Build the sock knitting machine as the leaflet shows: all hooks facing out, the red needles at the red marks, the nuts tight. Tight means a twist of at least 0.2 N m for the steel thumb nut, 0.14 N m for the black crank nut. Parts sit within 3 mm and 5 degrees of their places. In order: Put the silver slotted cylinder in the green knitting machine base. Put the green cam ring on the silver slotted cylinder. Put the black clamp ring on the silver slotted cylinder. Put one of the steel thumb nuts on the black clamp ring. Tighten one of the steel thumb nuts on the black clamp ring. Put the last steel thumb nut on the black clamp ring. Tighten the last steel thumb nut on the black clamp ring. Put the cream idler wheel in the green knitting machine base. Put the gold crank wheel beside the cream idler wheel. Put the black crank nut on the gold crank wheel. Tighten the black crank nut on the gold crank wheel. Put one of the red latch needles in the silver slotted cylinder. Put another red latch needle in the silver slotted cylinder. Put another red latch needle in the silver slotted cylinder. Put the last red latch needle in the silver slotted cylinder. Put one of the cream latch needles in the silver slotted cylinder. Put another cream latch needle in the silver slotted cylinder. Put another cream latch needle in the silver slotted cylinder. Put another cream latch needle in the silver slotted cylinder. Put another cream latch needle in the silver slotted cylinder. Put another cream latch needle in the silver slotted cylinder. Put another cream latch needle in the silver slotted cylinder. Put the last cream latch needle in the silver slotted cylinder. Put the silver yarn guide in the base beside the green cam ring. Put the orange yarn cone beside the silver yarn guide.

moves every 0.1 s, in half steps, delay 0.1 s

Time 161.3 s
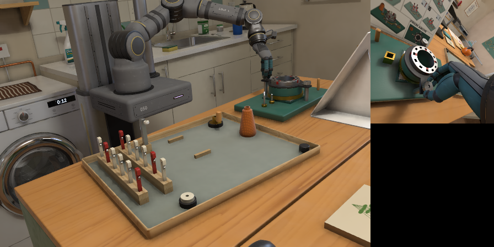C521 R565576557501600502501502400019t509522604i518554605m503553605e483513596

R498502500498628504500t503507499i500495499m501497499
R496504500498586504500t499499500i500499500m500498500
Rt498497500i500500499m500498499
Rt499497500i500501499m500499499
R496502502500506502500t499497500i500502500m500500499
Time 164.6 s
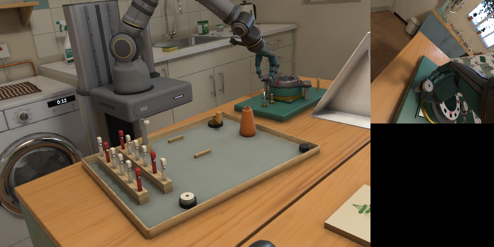C521 R564576557498600498586502551034t512516604i518562605m503563605e479485545

R500500496504352500500
R498502496504352500500
R498504494502364500500t500503500i500497500m500496500
R498506494502404502500t500504500i500496500m500495500
Rt500504500i500496500m500495500
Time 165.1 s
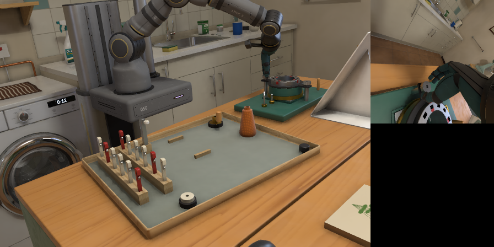C521 R565576557500600500506500600033t512516604i518562605m503562605e493500536

Rt500504500i500496500m500495500
R498502498500494500500t500503500i500496500m500495500
Rt500503500i500496500m500495500
Rt500501500i500501500m500494500
Rt501500500i500499500m500499500
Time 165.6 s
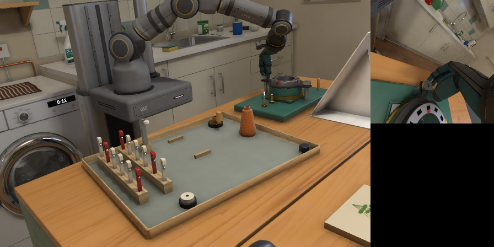C521 R565576557500600500483500599021t513521604i518556605m503554606e497507536

Rt501505499i500496499m500498499
Rt501509498i500494499m500498498
Rt500506499i500496499
Rt500507499i499496499
R500502498500514500500t500508498i499495499m500497499
R500502500500552500500
R500502500500596500500t500510498i500493499m501495499e444422503
R500502500500626500500i500492498
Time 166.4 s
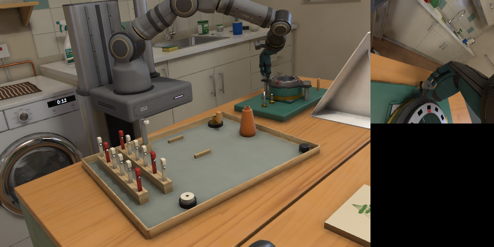C521 R565576557500600500490500600019t512523604i518556605m503553605e496505536

R498502500500642500500t502510498
R498502498500646500500t503513497m500497499
R498502498500646500500t504515496i499494498
R498502498500638500500
R496504498500630500500t505515496
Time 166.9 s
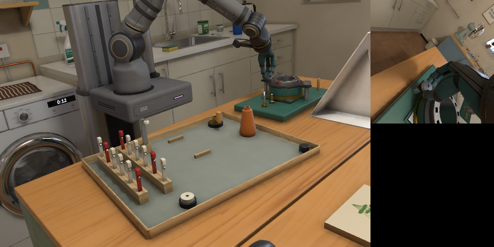C521 R565576557499600500572501570018t510522604i518553605m504551605e482488541

R496504500500618498500
R498504502500608498500
R500504504500600498500e482508645
R500504504500604500500t503512497i500491498m500495498e485532665
R500504502498614500500
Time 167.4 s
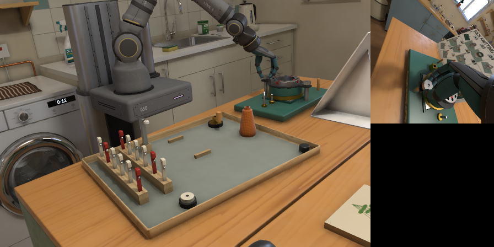C521 R564577556499600501600501497018t512524604i518555605m503552605e476483560

R502502504496626498500e487598691
R502496504494638496500
R504494506492644496500
R504496506494648498500
R504496506494648498500
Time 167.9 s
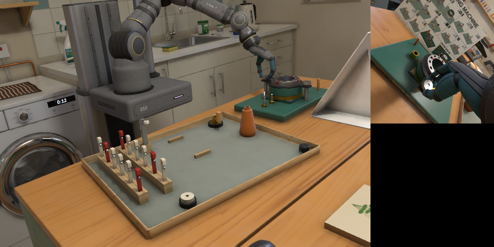C521 R564577556499600503565503424017t511523604i519554605m503551605e476499592

R502498504496648500500t506514497m501497499
R502500504496648500500
R502500504496648502500t508514496m501495498
R502502502496628502500t504507498i499496498m500496498
R500502500498586504500t501500500i500499500m500498500
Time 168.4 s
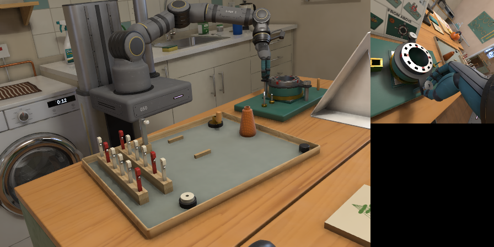C521 R564577557502600501471501404018t510524604i518555606m503554606e491520591

Rt500498500i500499499m500499499
Rt500497500i501500500m500500499
R498502500500506502500t500497500i500501500m500500499
Rt500497500i500502500m500501499
Rt501494500i499507500m500508499
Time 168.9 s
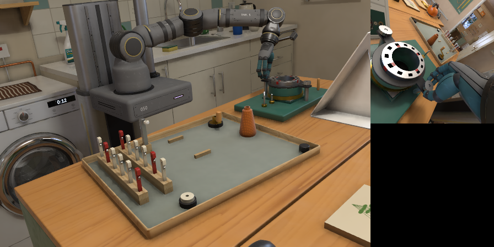C521 R565577557501600500438500421023t509521604i519557606m503556606e500526580

Rt502496500i499506500m500509499
Rt503497501i499504500m500506500
Rt502499500m500501500
hold
Rt501500500
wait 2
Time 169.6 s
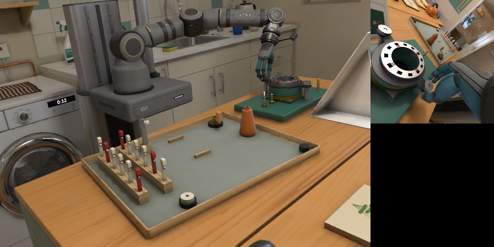C521 R565577557500600500438500422035t512516604i518563606m503563605e500526580

R502498498500456500500
R502496498500412500500e429456588
R500494498500374500500
R496492498500358500500
R496492498498352500500
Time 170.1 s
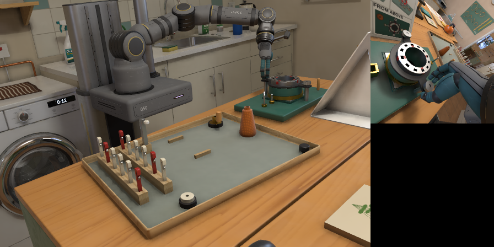C521 R565576557500600501476501403035t513516605i517563606m503563605e493522589

R496494498498350498500
R496498498498350498500
R496502498498350498500
R494504498498354498500
R496504500500358498500
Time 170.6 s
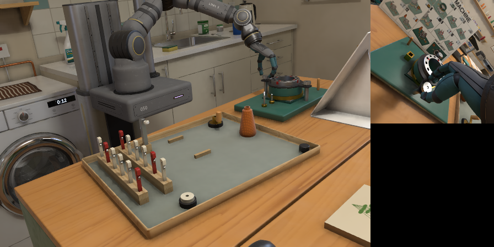C521 R565575557499600501568502427035t513516605i517563606m503563605e476501593

R498500502500370498500e502404322
R500494502500382496500m501501501e506436323
R504490502500392494500m501503501e507464341
R504490500502394494500e512486355
R504492498502392496500
